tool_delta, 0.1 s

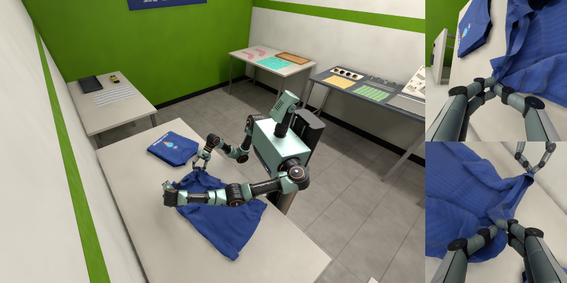R -113 1007 842, -49 67 -55, -86 -47 18, 0, tips 0 -5 142, 12 7 144, -12 8 144. L -265 980 684, -26 66 70, 52 71 -47, 0, tips 0 4 141, 12 -8 145, -12 -6 144. Base. Camera 1895, 0 67 75, 100 0 0

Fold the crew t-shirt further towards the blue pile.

R488490514500500500500t500520488i500482491m500483492 L494515514t500481488i500519491m500516492 B500500500
